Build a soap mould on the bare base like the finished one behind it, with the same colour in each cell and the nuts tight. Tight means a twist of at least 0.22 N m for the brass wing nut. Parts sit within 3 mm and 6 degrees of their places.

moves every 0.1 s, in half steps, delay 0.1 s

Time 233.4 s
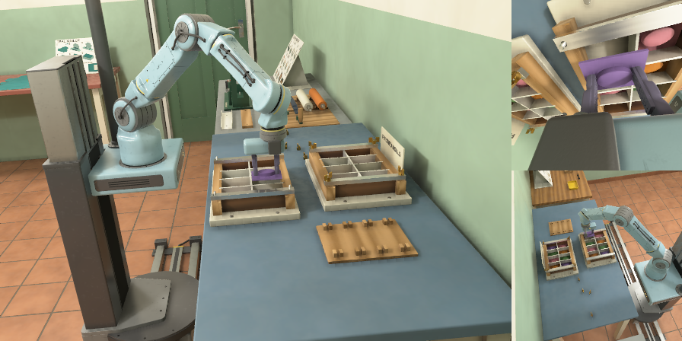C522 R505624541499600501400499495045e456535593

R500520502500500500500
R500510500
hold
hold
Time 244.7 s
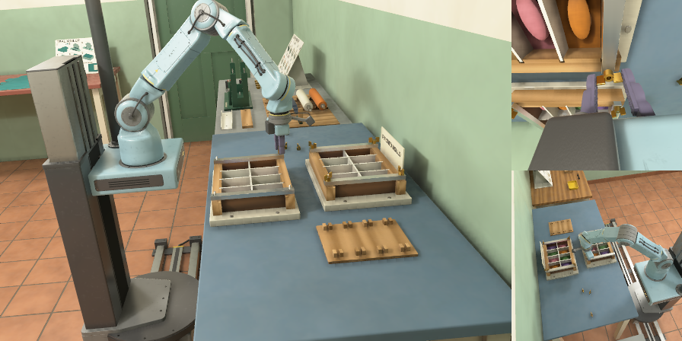C522 R512628591500600500475500597033e463528635

R501500496500500500511
hold
hold
R502500502
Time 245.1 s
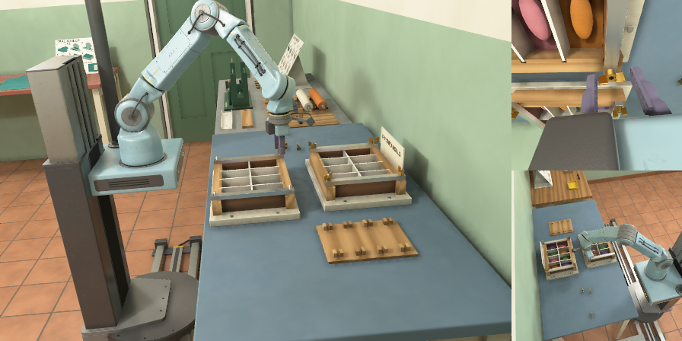C522 R512628590500600500475500597044e463528634

R510496500
R517492503
R516494507
R509496513
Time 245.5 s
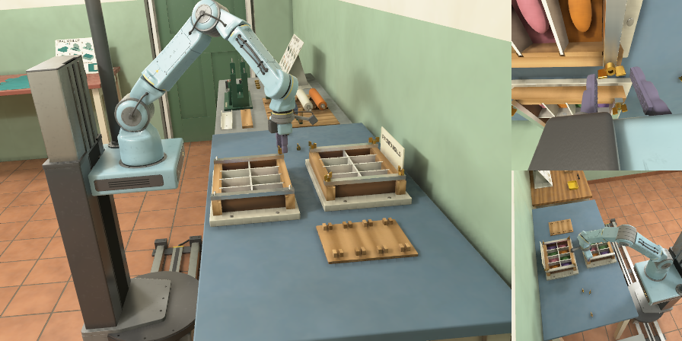C522 R514627591500600500475500597044e464529634

R498498513
R487498509
R476500501
R465500497
